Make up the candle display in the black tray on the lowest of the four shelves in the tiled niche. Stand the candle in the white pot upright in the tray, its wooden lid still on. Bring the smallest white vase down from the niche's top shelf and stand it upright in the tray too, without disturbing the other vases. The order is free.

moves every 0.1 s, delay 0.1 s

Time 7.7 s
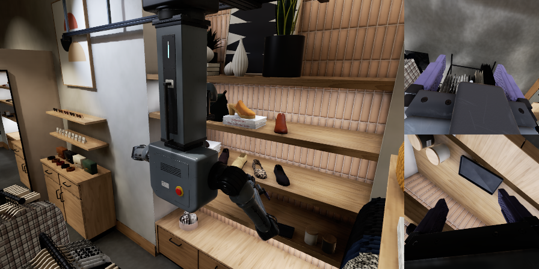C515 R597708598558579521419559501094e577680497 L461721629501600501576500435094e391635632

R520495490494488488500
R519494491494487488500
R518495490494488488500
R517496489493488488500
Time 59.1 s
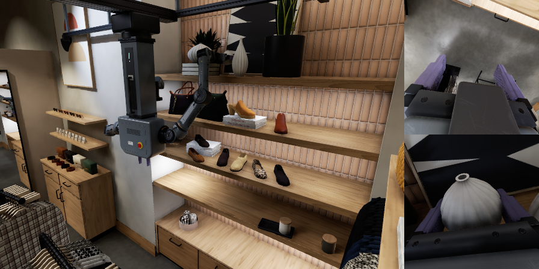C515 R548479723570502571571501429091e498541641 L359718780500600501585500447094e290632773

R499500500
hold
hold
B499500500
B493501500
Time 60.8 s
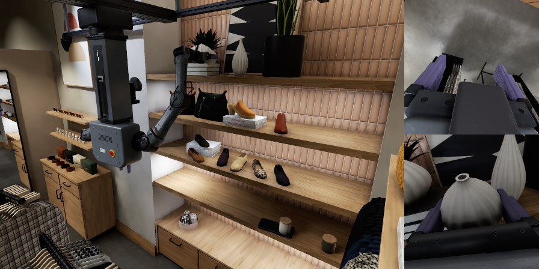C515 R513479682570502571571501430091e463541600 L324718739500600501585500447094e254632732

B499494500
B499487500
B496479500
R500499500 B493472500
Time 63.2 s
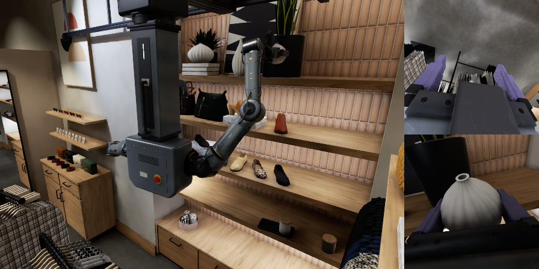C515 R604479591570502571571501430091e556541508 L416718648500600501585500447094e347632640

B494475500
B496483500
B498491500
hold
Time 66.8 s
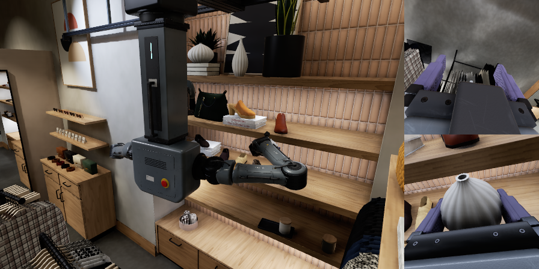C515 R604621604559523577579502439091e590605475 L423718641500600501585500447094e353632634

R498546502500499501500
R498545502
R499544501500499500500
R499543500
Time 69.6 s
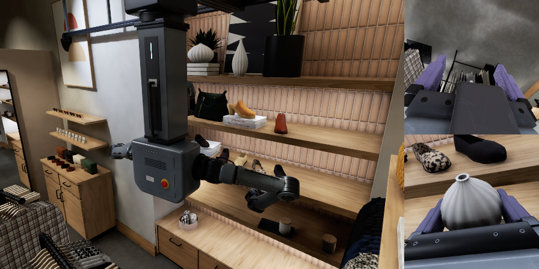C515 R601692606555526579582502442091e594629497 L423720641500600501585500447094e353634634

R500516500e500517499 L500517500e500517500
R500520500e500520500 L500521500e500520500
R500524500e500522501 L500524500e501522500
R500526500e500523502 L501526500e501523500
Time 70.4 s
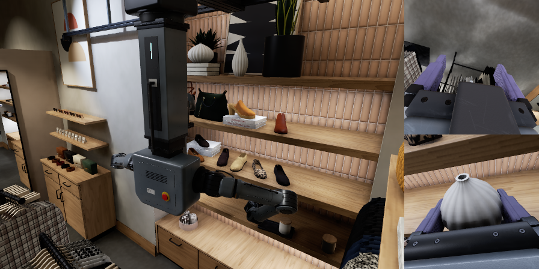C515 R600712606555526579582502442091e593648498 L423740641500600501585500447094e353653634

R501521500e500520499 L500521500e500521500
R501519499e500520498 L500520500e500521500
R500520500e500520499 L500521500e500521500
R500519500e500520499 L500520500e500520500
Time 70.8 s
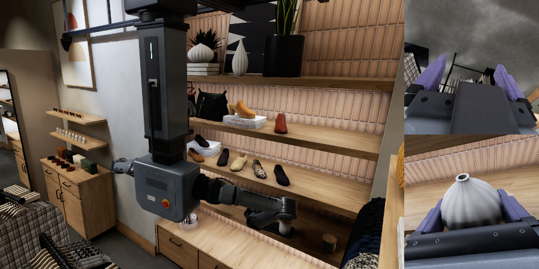C515 R601721605555526579581502442091e593657497 L423749641500600501585500447094e353662634

R500520500e500520500 L500520500e500521500
R500521500e500521500 L500521500e500522500
R500521500e500522500 L500522500e500522500
R500521500e500521499 L500522500e500522500
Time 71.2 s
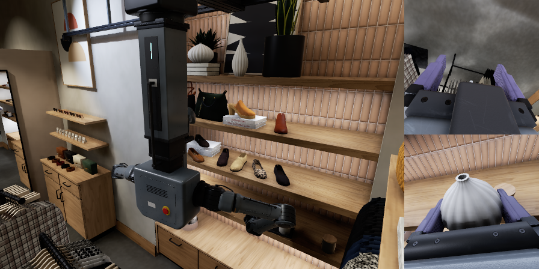C515 R601731606555526579581502442091e593666497 L423758641500600501585500447094e353672633

R500522500e500522500 L500522500e500522500
R500522500e500522499 L500521500e500522500
R500521500e500522499 L500521500e500522500
R500522500e500522499 L501523500e500522500
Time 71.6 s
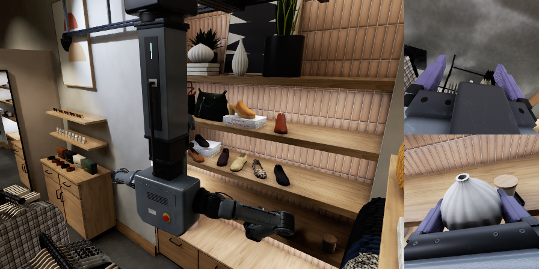C515 R601740605555526579581502442091e593676497 L423768641500600501585500447094e353681633

R500521500e500521500 L501522500e501521500
R500518500e500519500 L500519500e500519500
R500518500e500518499 L500518501e500519500
R500519500e500519499 L500519500e500519500
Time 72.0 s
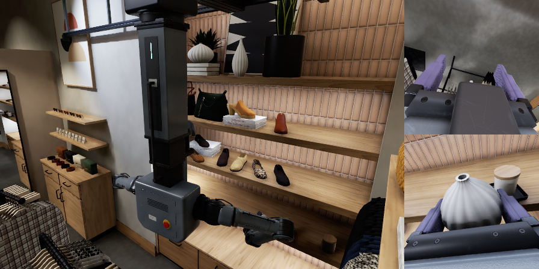C515 R601749605555526579581502442091e593685497 L423777641500600501585500447094e353690633

R500517500e500518498 L500517500e500519500
R500512500e501515497 L500513500e499517501
R501507500e501509498 L500508500e500511500
R500503501e500504499
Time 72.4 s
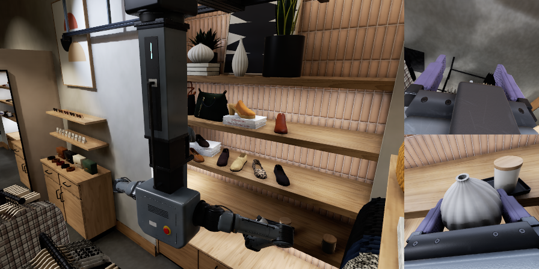C515 R601755605556526579581502442091e594692496 L423783641500600501585500447094e353697634

hold
R500501500
hold
hold
R503500504
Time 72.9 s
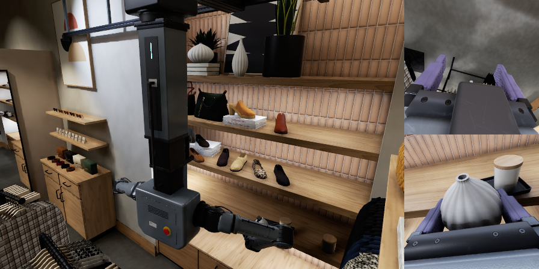C515 R601755605555526579581502442091e594692496 L423783641500600501585500447094e353697634

R506500509
R510499515
R513500518
R515500519
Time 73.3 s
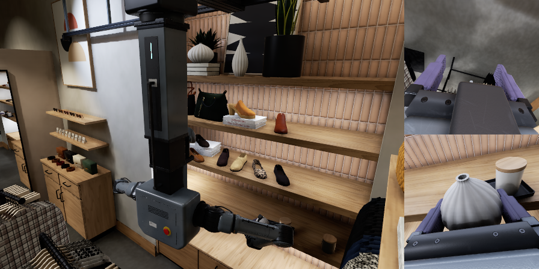C515 R605755611556526579581502442091e594692499 L423783641500600501585500447094e353697634

R514500519
R513500520
R513501520
R514501520e500499514
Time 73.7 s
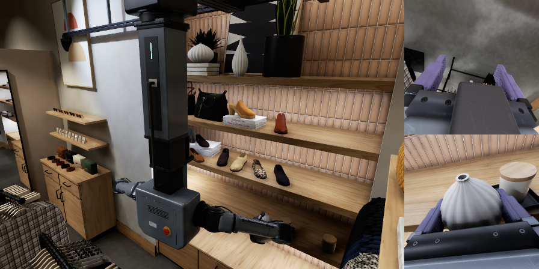C515 R611756620556526579581502442091e594692505 L423783641500600501585500447094e353697634

R514501520e500498516
R514501519
R514502517
R514503517
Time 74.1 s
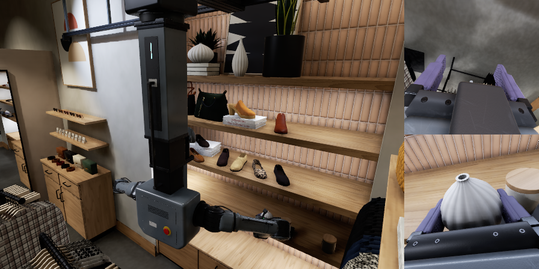C515 R617757628555526579581502442091e594692511 L423783641500600501585500447094e353697634

R513504518
R512509517
R509513514
R505513508
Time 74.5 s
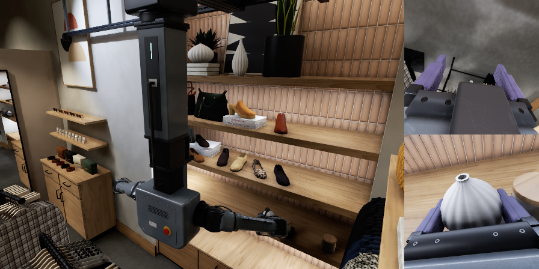C515 R622760636555526579581502442091e592695518 L423783641500600501585500447094e353697634

R501511503
R500506500
hold
hold
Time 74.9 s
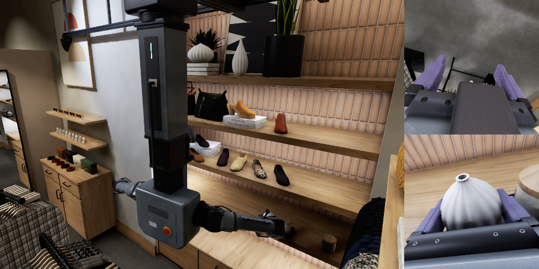C515 R623763637555526579581502442091e592697520 L423783641500600501585500447094e353697634

hold
R500500500
R500502500
R500505500
R500506500
R500505501
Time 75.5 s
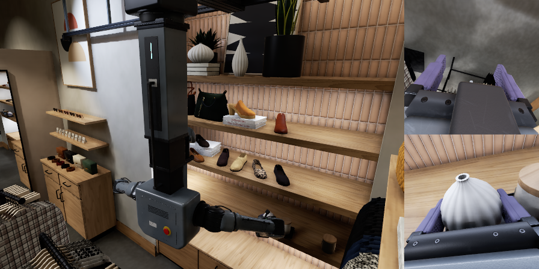C515 R623765636555526579581502442091e591698521 L423783641500600501585500447094e353697634

R501505501
R501505500
R500505499
R500505499
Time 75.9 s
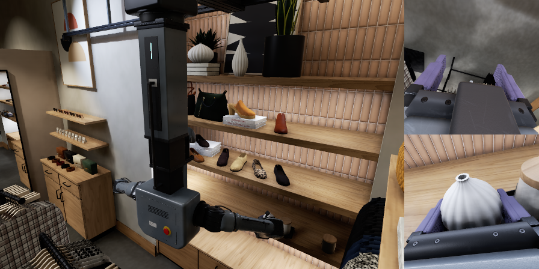C515 R623767637555526579581502442091e591699522 L423783641500600501585500447094e353697634

R500504500
R500499500
hold
hold
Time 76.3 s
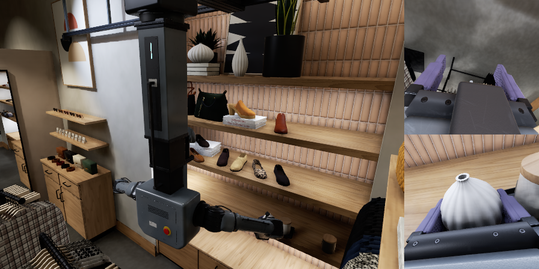C515 R623768636555526579581502442091e590700522 L423783641500600501585500447094e353697634

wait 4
R501500500
R500501500
R500501500
R500502500
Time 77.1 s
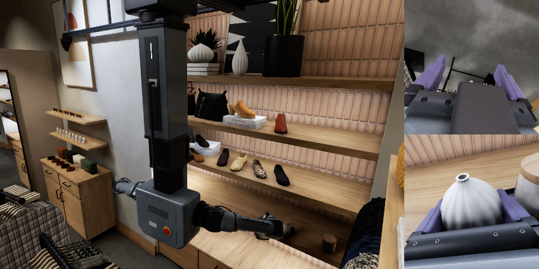C515 R623768636555526579581503442091e590700522 L423783641501600501585500447094e353697634

hold
R500500500
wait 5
R500500500500500500514
hold
hold
hold
hold
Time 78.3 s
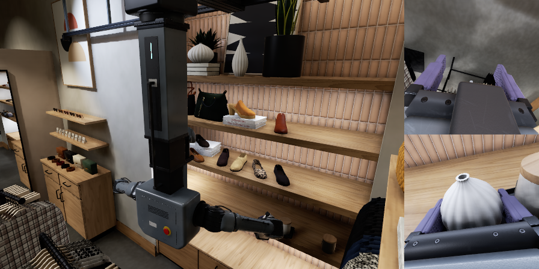C515 R623768636555526579581502442094e590700522 L423783641500600501585500447094e353697634

R499499499
R499498498
R499496498
R499495498
R498495497
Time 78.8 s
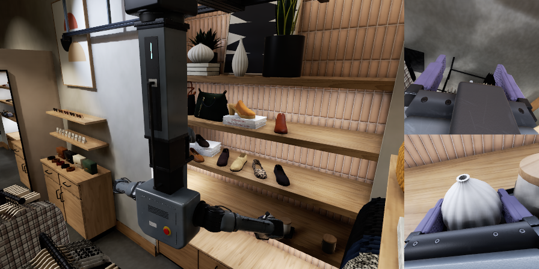C515 R623767636555526579581502442094e591699520 L423783641501600501585500447094e353697633

R498495496
R497494496
R498493496
R497492495
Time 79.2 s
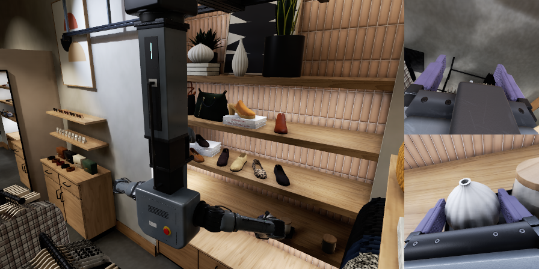C515 R622765634555526579581502442094e592697518 L423783641501600501585500447094e353697633

R496491495
R496490494
R496489493
R493488489
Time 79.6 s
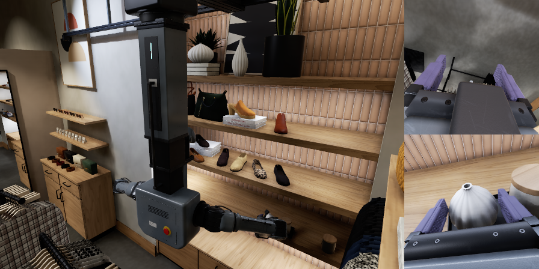C515 R620760632555526579581502442094e593695514 L423783641501600501585500447094e353697633

R490486485
R487485483
R486485482
R487487482
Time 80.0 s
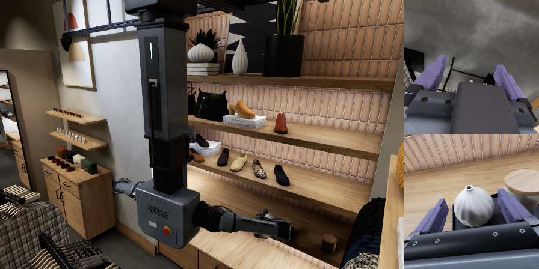C515 R615754625556526579581502442094e594691506 L423783641501600501585500447094e353697633

R488487482
R487488482
R486490481
R486490481e500493486
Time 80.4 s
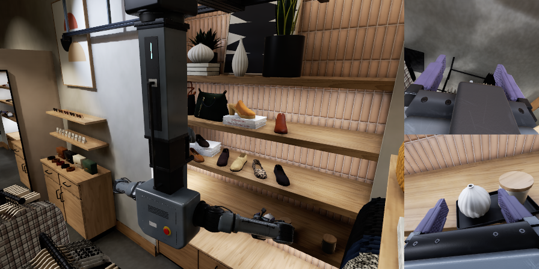C515 R609749617555526579581502442094e594689498 L423783641501600501585500447094e353697633

R486490481
R486489480
R485491480
R487493484
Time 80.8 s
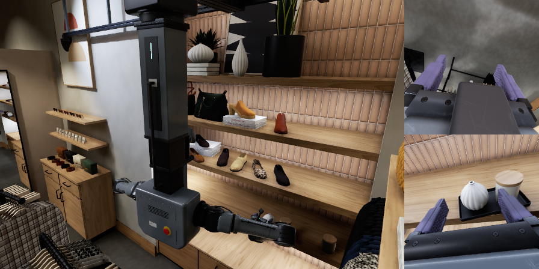C515 R603744608555526579581502442094e593687490 L423783641501600501585500447094e353697633

R491496489
R496498494
hold
hold
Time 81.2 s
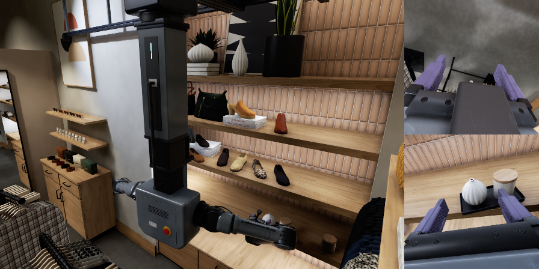C515 R599742603555526579581502442094e593687488 L423783641501600501585500447094e353697633

hold
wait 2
R499501501
hold
hold
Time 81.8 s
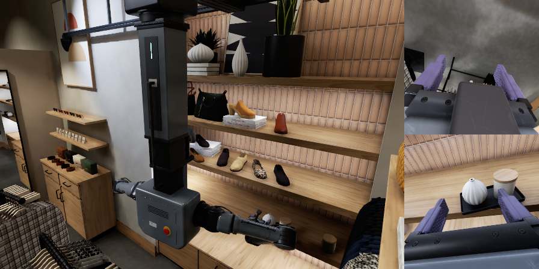C515 R599743604555526579582502442094e593687489 L423783641500600501585500447094e353697634

hold
hold
hold
hold
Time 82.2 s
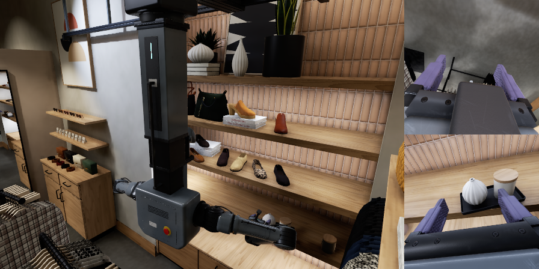C515 R599743604555526579581502442094e593687489 L423783641500600501585500447094e353697634

hold
hold
hold
hold
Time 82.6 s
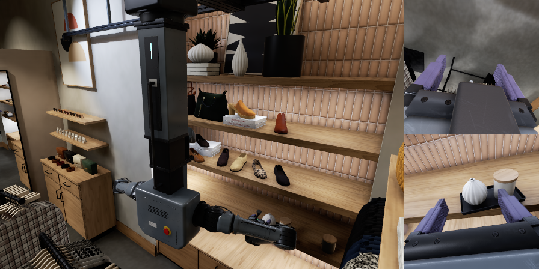C515 R599743604555526579581502442094e593687489 L423783641500600501585500447094e353697634

done
